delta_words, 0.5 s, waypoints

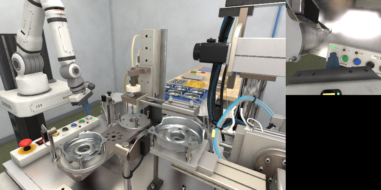R -276 370 762, 22 97 11, -30 18 -94, 0. Camera 1316, 0 34 94, 100 0 0

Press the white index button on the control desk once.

R left 2 down 6 away 11 tipaway 0 open 1
